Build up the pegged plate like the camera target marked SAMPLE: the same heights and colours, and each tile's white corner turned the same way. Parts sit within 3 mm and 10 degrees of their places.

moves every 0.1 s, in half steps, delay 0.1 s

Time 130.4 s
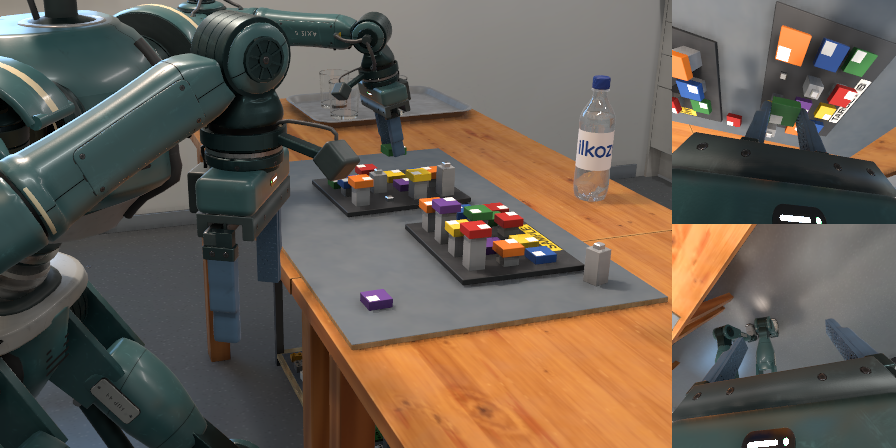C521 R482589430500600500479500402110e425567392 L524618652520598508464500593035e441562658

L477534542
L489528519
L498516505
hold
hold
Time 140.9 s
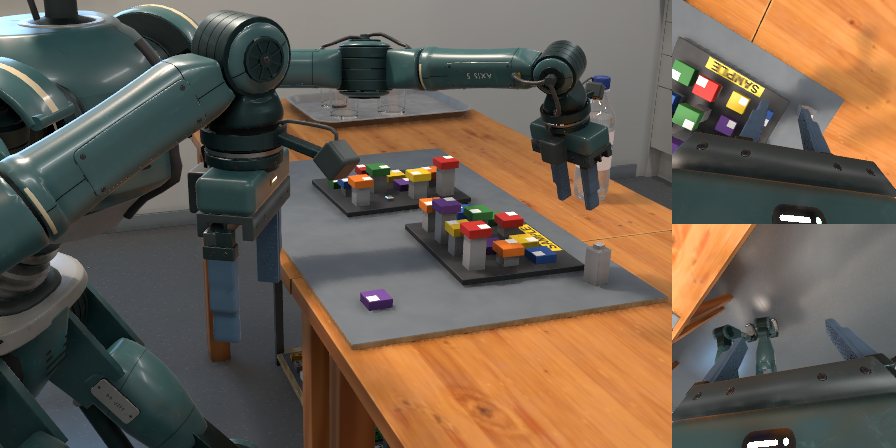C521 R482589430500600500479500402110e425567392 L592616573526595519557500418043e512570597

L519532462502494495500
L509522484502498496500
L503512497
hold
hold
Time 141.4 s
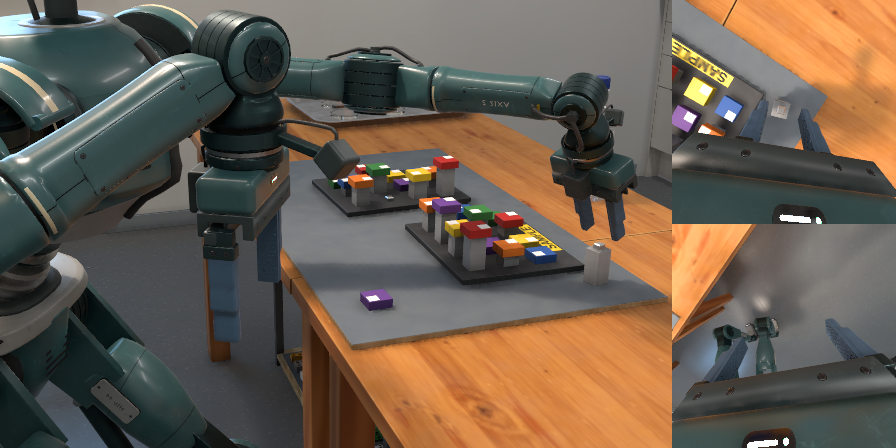C521 R482589430500600500479500402110e425567392 L597622562530593523561500420043e513572582

hold
L501526503500504500500
L500552504500508500500
L500550504500506500500
L499530502
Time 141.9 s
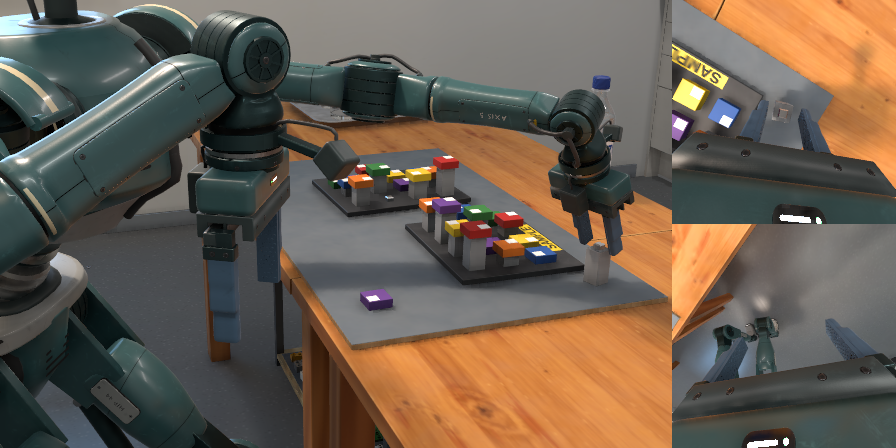C521 R482589430500600500479500402110e425567392 L597629563530593522558500418043e513574583

L499516502
L499512502500500500474
hold
L500502500
hold
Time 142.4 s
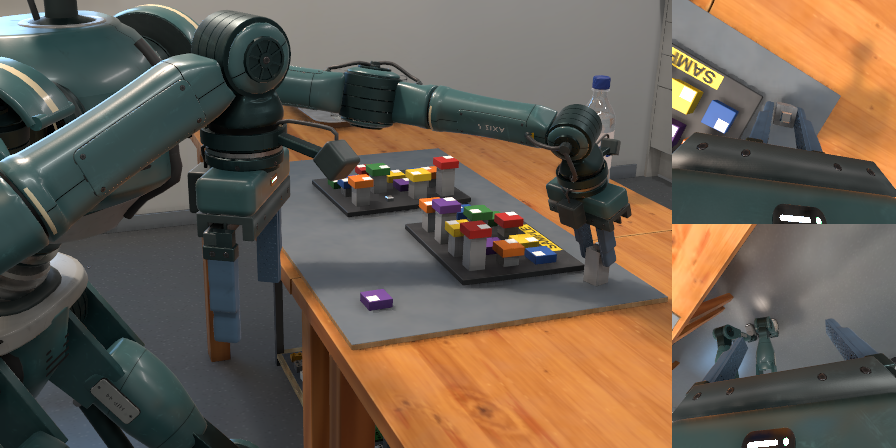C521 R482589430500600500479500402110e425567392 L597633563531593521557500418026e513577583

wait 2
L500498500
L500488500
L498472504
L490448513500502500500
L475432526500504500500
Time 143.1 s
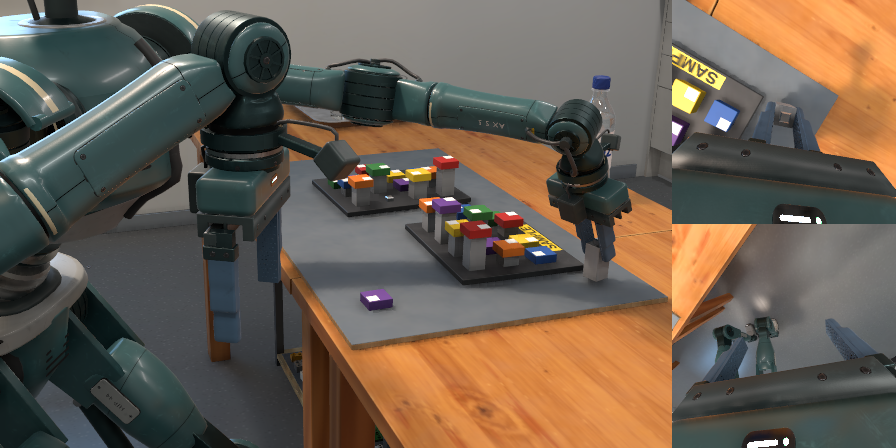C521 R482589430500600500479500402110e425567392 L597630564531593521557500418025e513576585

L456430548500504500500
L441440568499506502500
L431452581499508502500
L427462586499508502500
L423472588499506502500
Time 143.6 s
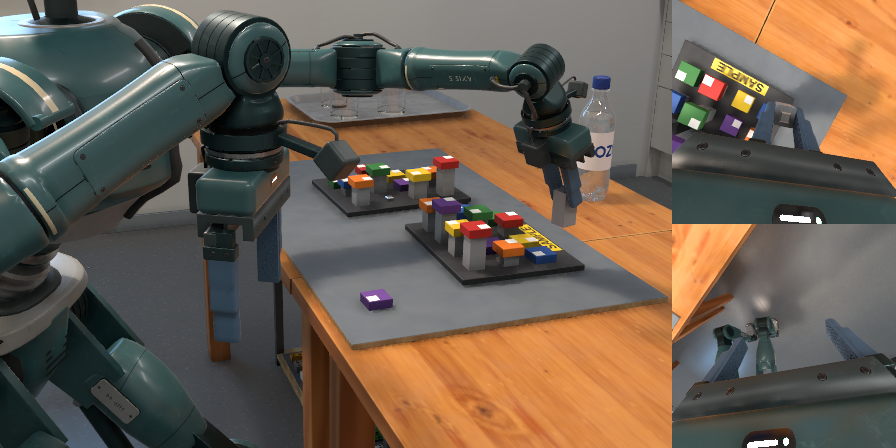C521 R482589430500600500479500402110e425567392 L585613578532592520553500415025e507571612

L423478590499506502500
L421484589499508502500
L420488591501508503500
L418492590501506503500
L417496592499506502500
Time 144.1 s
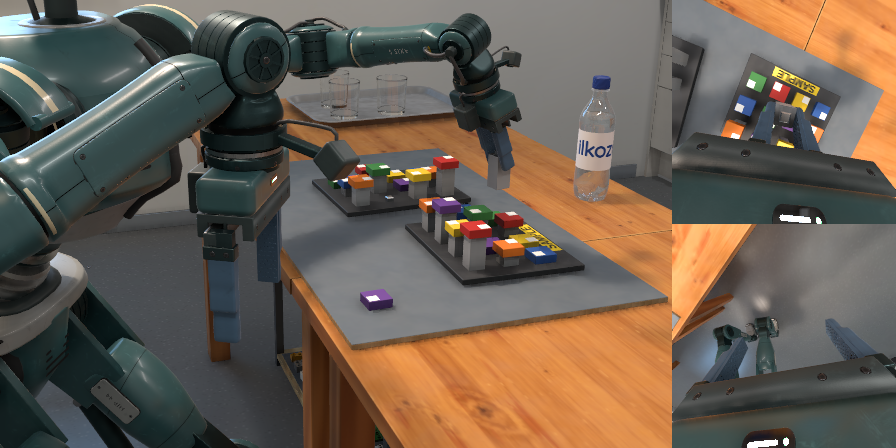C521 R482589430500600500479500402110e425567392 L564607602534593517547500412025e487569639

L419500593500508500500
L421504594500508500500
L422508592499508502500
L423514590499508502500
L423524588500508500500
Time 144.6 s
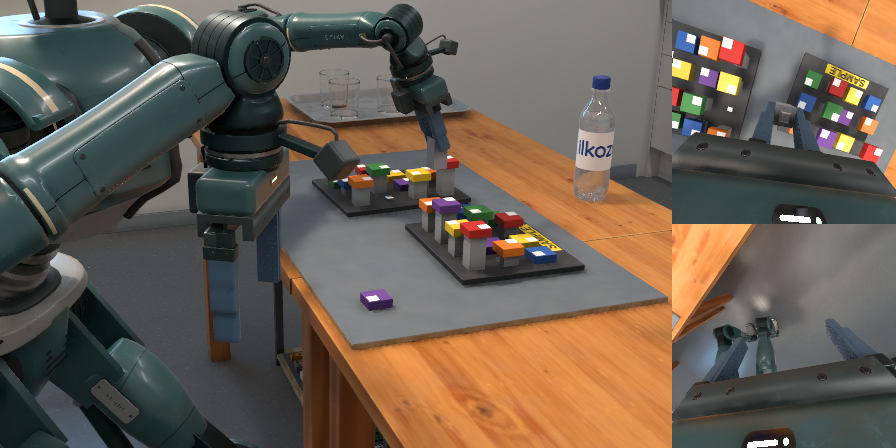C521 R482589430500600500479500402110e425567392 L542608627535593515540500409025e457565656

L428536584500508500500e394482512
L446556561500506500500
L469570534500504500500
L486560516
L496538505
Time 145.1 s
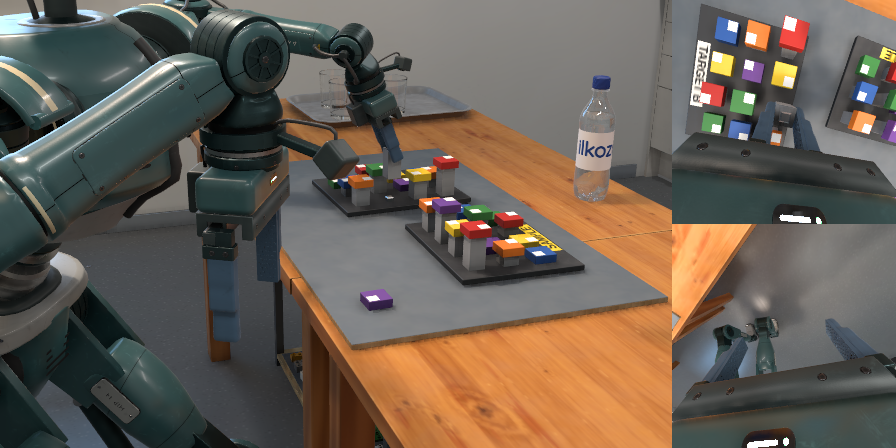C521 R482589430500600500479500402110e425566392 L525620645535593512535499406025e434560658

L498518499
L500506500
hold
hold
L502502501500502500500
L501506503
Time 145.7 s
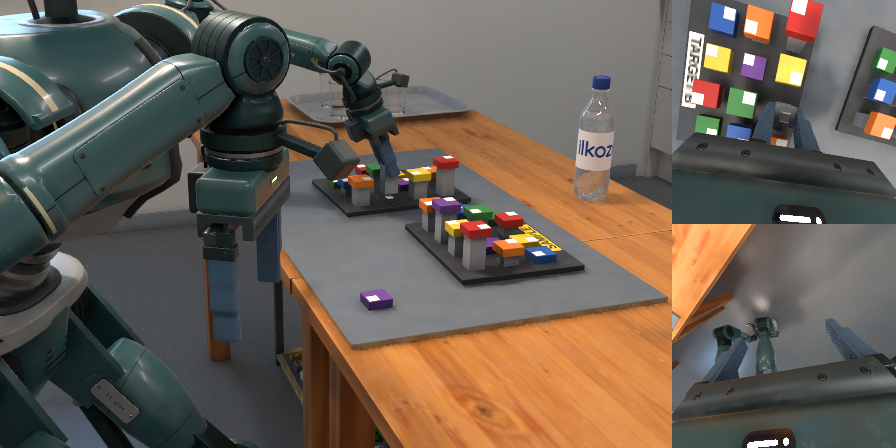C521 R482589430500600500479500402110e425566392 L525626646535593513534500406025e434560658

L501516503
L499522502
L499520502
L498514499
hold
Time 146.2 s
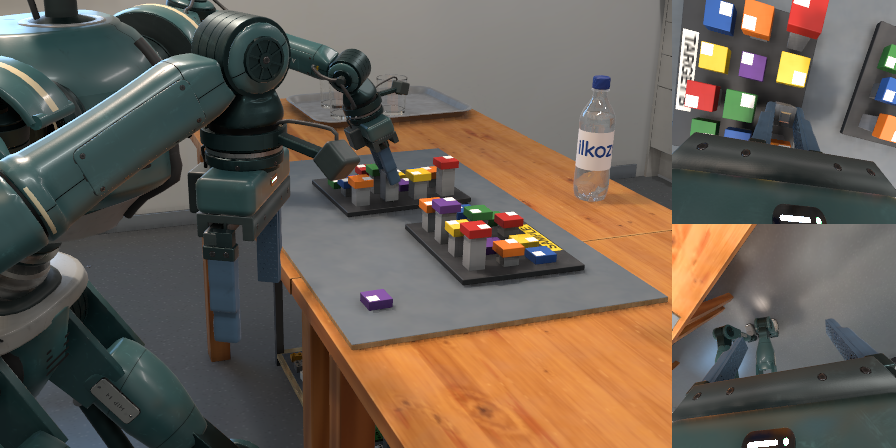C521 R482589430500600500479500402110e425566392 L525630646536593513534500406025e435560658

hold
L500500500500500500500
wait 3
L500500500500500500514
L500500500500500500508
hold
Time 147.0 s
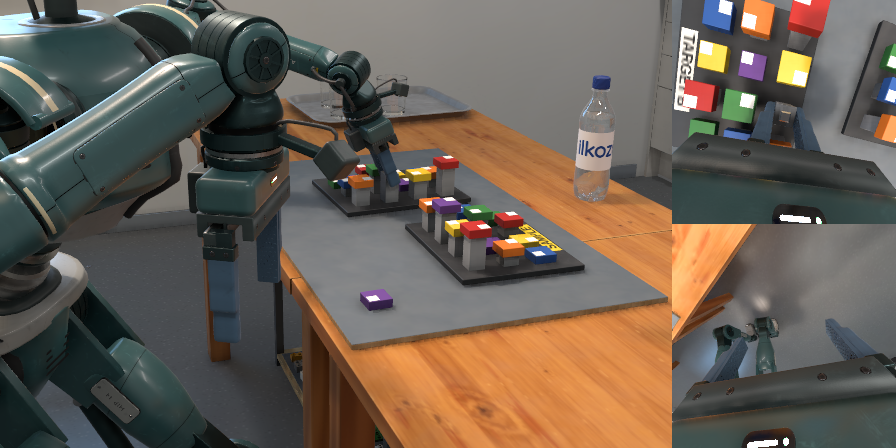C521 R482589430500600500479500402110e425566392 L525630646536592513534500406031e435560658

hold
L500496500
L500482500499500502500
L500462500
L498434499
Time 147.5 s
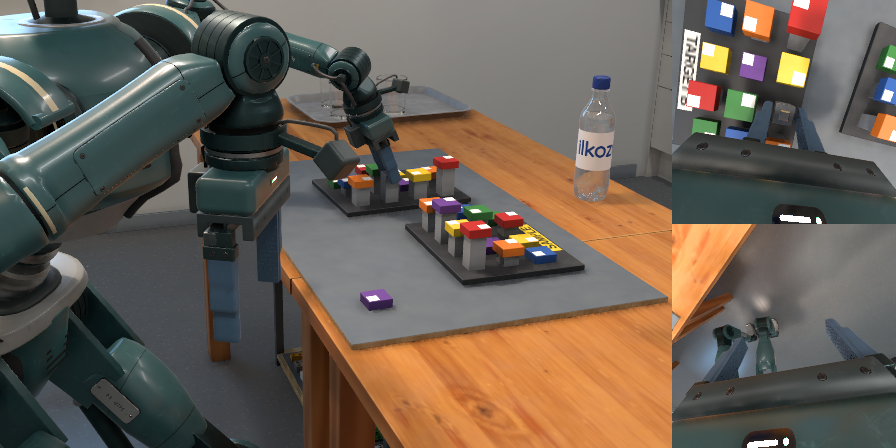C521 R482589430500600500479500402110e425566392 L525627646535593512534500406033e435560658

L496422479499500502519
L493436433497500507500
L491460393497500512500
L487484376496500514500
L486498373496500514500
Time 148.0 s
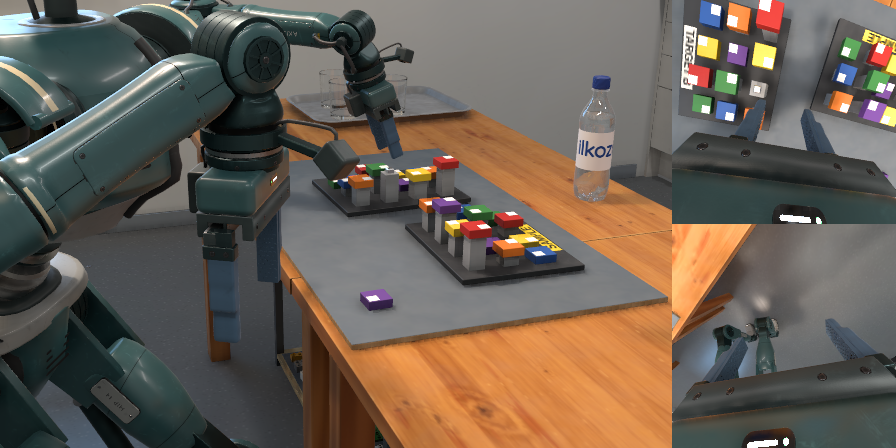C521 R482589430500600500479500402110e425566392 L523612630530595511534500406052e438560658

L486502373494500513500
L486506373494500513500
L486510375495500511500
L486514375495502511500e609522457
L486516375496502514500
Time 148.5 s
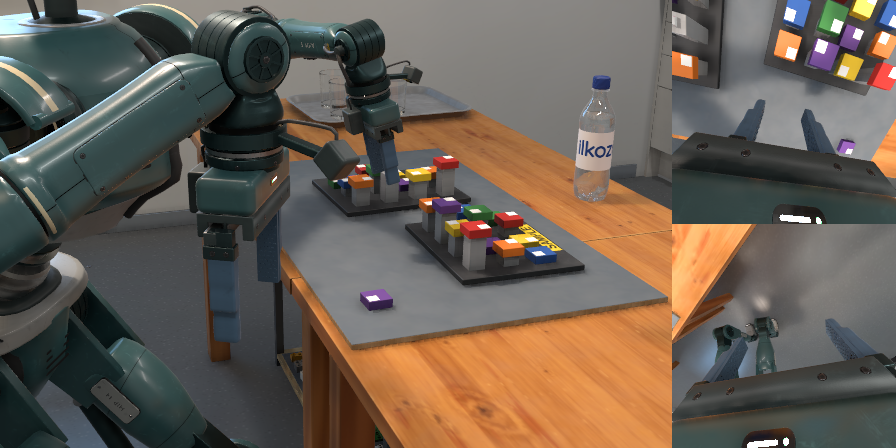C521 R482589430500600500479500402110e425566392 L519613595519598507534500406052e463567654

L487518378497500512500
L486526380495500511500
L488534381494500513500
L488542381494500513500
L488548390495500511500e565532413
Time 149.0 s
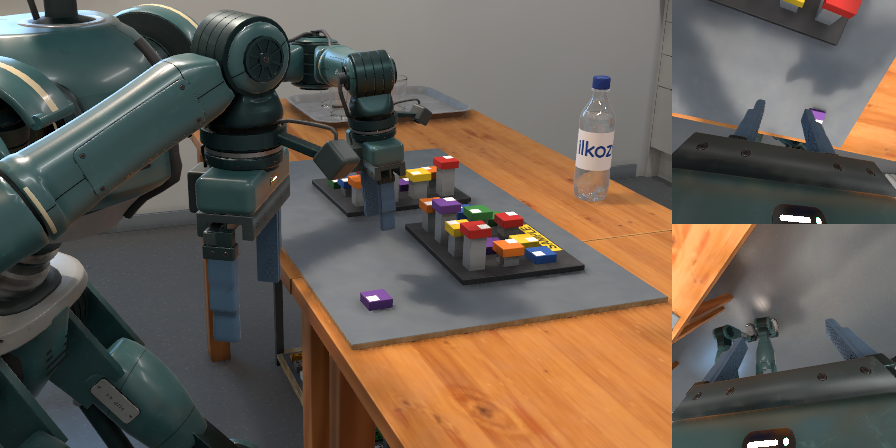C521 R482589430500600500479500402110e425566392 L516620562507600503533501406052e491574635

L489554407495500511500e546530426
L493554431494500508500
L497544463
L498530486
hold
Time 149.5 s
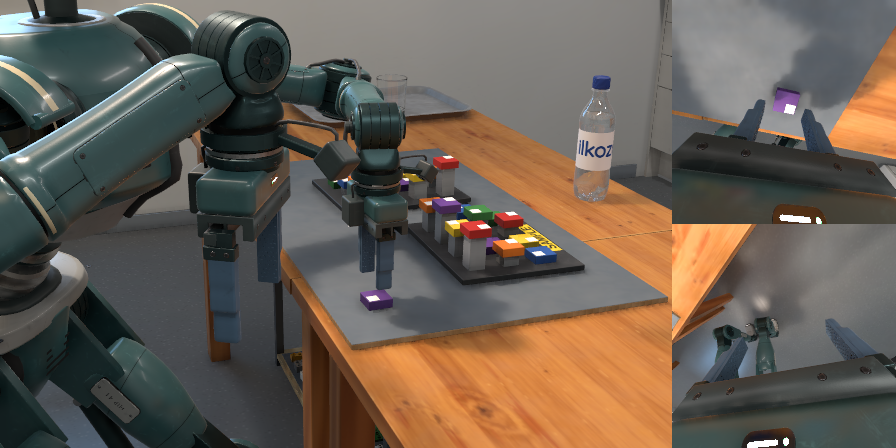C521 R482589430500600500479500402110e425566392 L514633543500600500534500406052e502582618

L500504500
hold
hold
L504510502
L506522501
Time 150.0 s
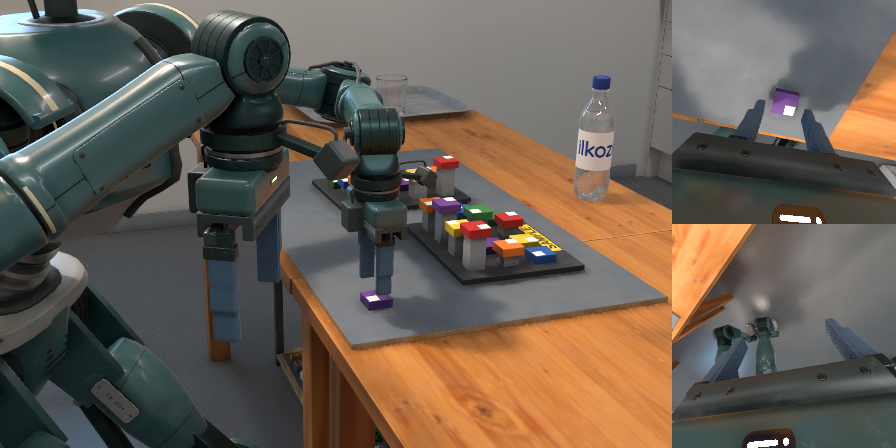C521 R482589430500600500479500402110e425566392 L514635543501600500533499406052e502583618

L506526501
L502524501
L499518502
L500512500500500500475
hold
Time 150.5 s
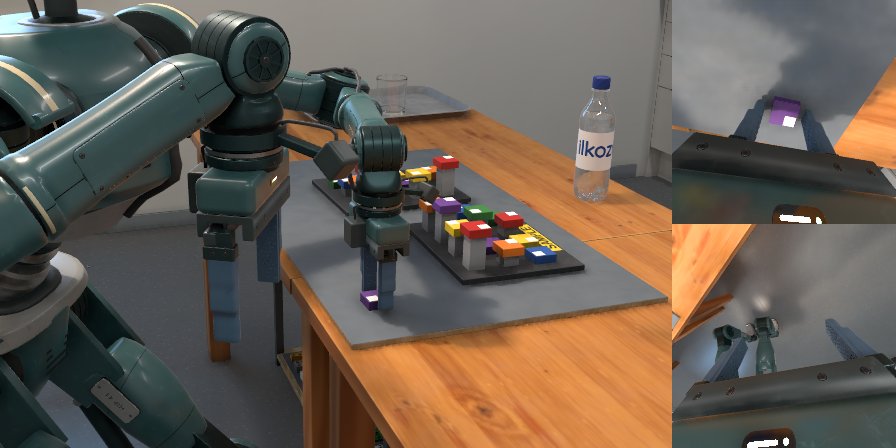C521 R482589430500600500479500402110e425566392 L515641544500600500534500406052e501585618

hold
hold
hold
hold
L500498500
L499488502
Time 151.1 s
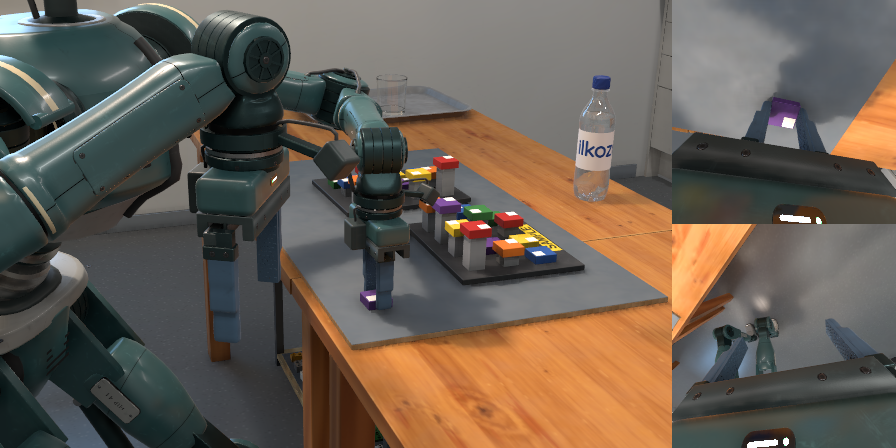C521 R482589430500600500479500402110e425566392 L515641543500600500533500406035e501586618

L500472504500502500500
L503452519500510500500
L504438539502520501500
L507436567501532503500
L509442592499542502500
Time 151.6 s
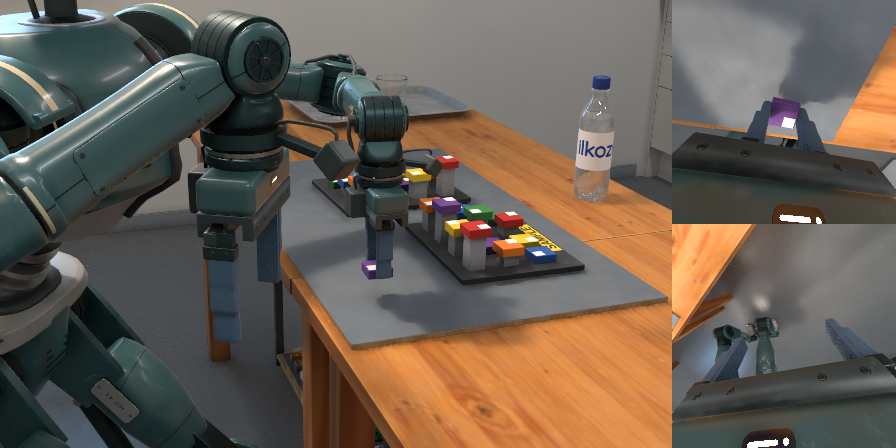C521 R482589430500600500479500402110e425566392 L515630550500600500523500403035e500581621

L510452605500546500500
L511462612502546501500
L511470612502546501500
L511474612500546500500
L510480614500548500500
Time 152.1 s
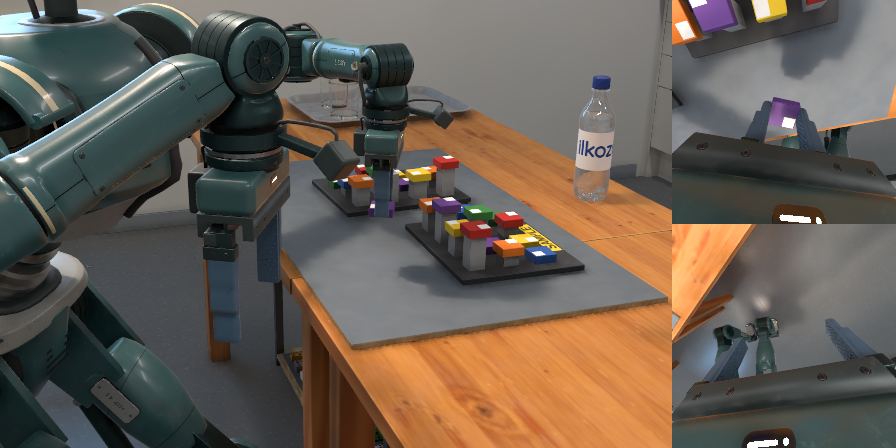C521 R482589430500600500479500402110e425566392 L518618579500600500480500402035e483572642

L511486617500548500500
L511488617500546500500
L510490616503546499500
L510492616503548499500
L510496616500550500500
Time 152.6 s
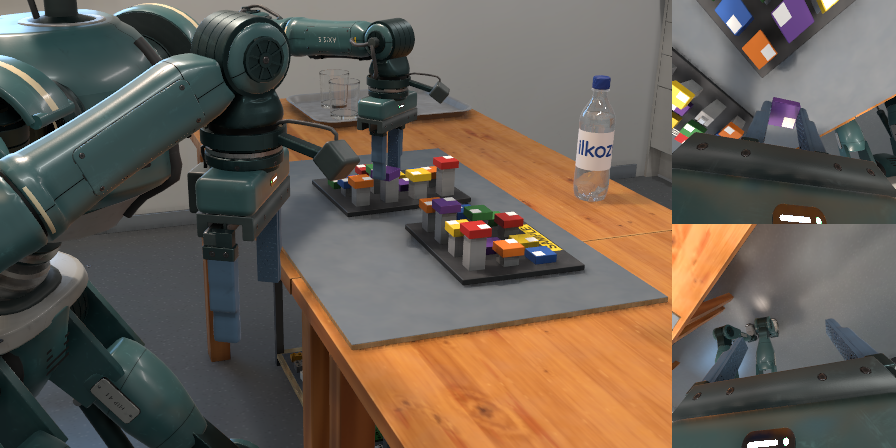C521 R482589430500600500479500402110e425566392 L521615611500600500440500420035e462566654

L511502617500552500500
L512506615501552498500
L511514603503550499500
L507520587502546501500
L503522556502532501500
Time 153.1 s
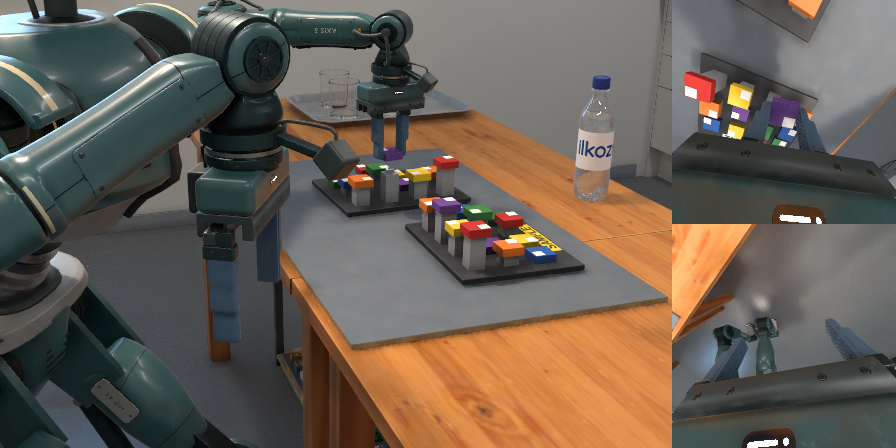C521 R482589430500600500479500402110e425566392 L524616641500600500411500455035e451563657

L503520528500518500500
L502512510501508498500
hold
hold
hold
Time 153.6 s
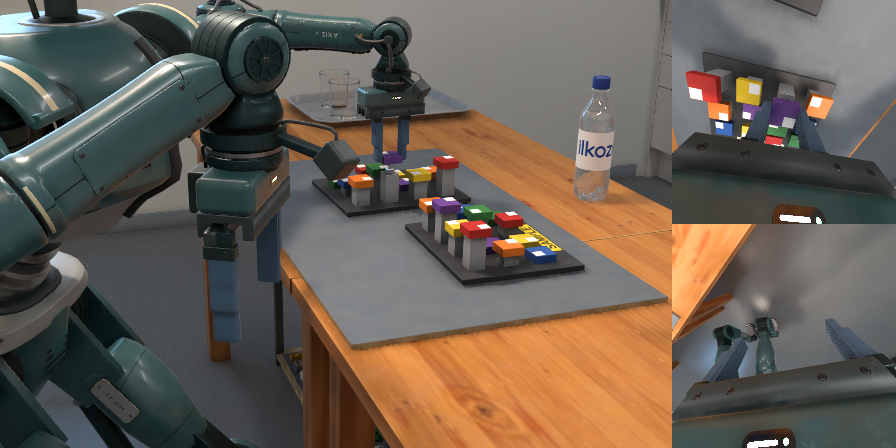C521 R482589430500600500479500402110e425566392 L524620647500600500406500467035e450562657

L500504496499502502500
L501508492
L501516494
L501522498
L501520498
L501514498
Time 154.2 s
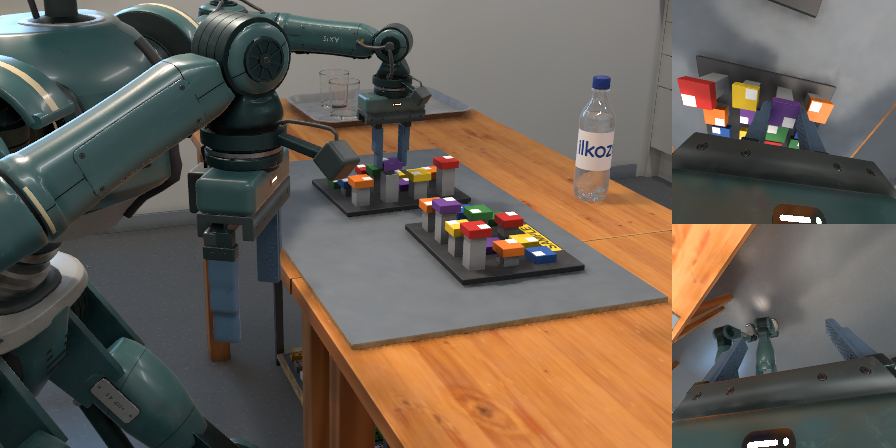C521 R482589430500600500479500402110e425566392 L524623646499600500405499467035e450563657

hold
hold
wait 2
L500502500500500500514
L500502500500500500508
hold
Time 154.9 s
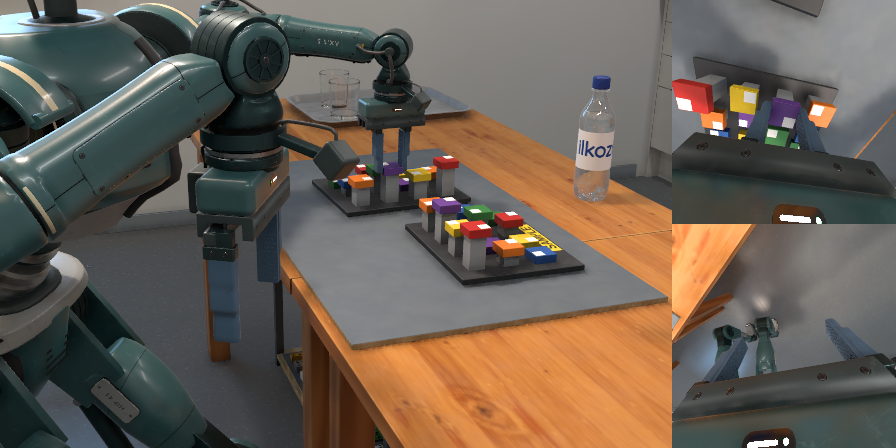C521 R482589430500600500479500402110e425566392 L524625645500600500405500467036e451563657

hold
L500494500
L500484500
L500466500e497504503
L497446497e495504502
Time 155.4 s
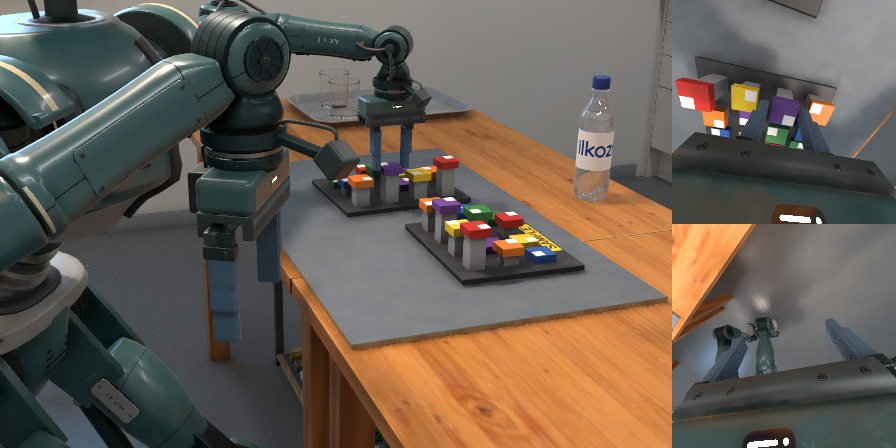C521 R482589430500600500479500402110e425566392 L524622645500600500405500467043e450563657

L491428491500500500517e493500501
L481418485e492496503
L470422478e486496502
L462438472e481496503
L465462476
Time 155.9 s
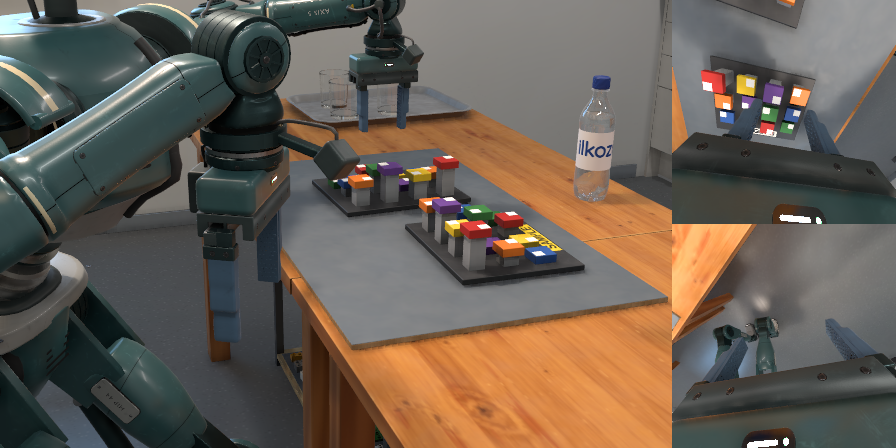C521 R482589430500600500479500402110e425566392 L519603641500600500405500467060e448563658

L475486482
L487500490
L495502496
hold
L500500500
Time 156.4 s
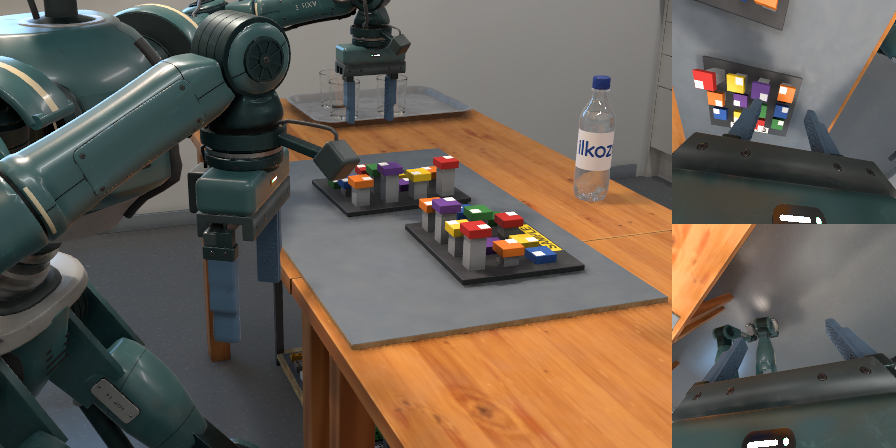C521 R482589430500600500479500402110e425566392 L514600638500600500405500467060e444562658

hold
hold
hold
hold
hold
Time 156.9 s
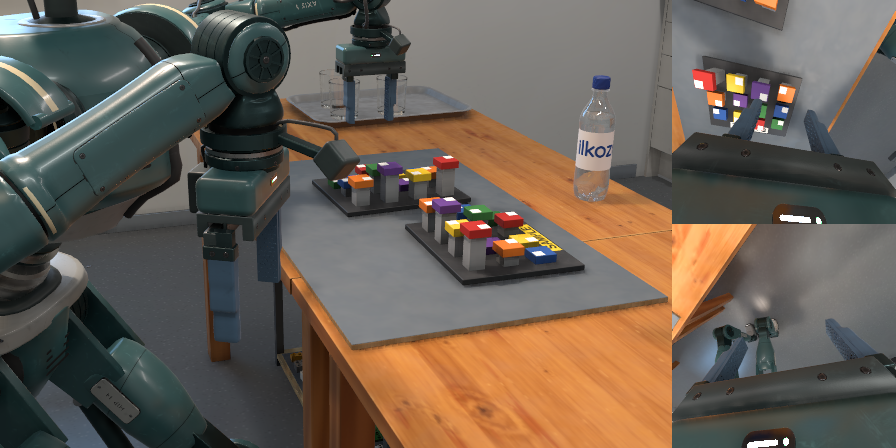C521 R482589430500600500479500402110e425566392 L514600638500600500405500467060e444562658

hold
hold
hold
hold
hold
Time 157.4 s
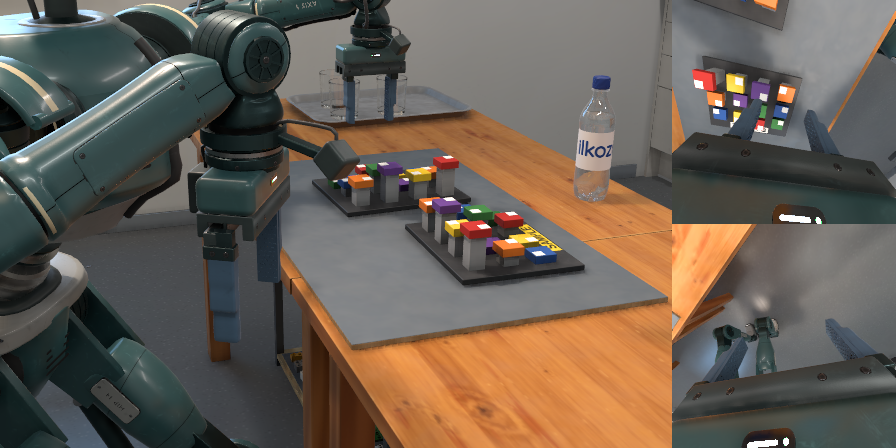C521 R482589430500600500479500402110e425566392 L514600638500600500405500467060e444562658

done
